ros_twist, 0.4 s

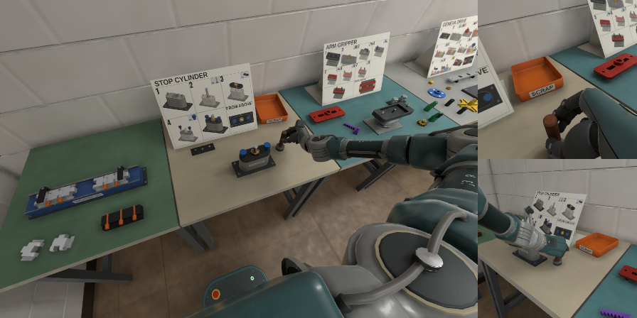R 548 -393 78, 52 44 -74, 65 -76 0, 14, tips 15 32 124, 24 61 125, 6 61 125, -10 40 63, -21 40 57. Base. Head -20 55. Camera 121 -31 671, 54 -19 -82, -34 -94 0

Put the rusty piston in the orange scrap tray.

twist: {linear: {x: 0.001, y: 0.001, z: 0.005}, angular: {x: 0.00, y: 0.00, z: 0.00}}
gripper: {position: 0.000}
thumb: {thumb_x: 0.000, thumb_y: 0.000, thumb_z: 0.000}
index: {index_x: 0.000, index_y: 0.000, index_z: 0.000}
middle: {middle_x: 0.000, middle_y: 0.000, middle_z: 0.000}
ring: {ring_x: 0.000, ring_y: 0.000, ring_z: -0.007}
little: {little_x: -0.001, little_y: 0.000, little_z: -0.006}
cmd_vel: {linear: {x: 0.000, y: 0.000}, angular: {z: 0.000}}
head: {pan: 0.00, tilt: 0.00}
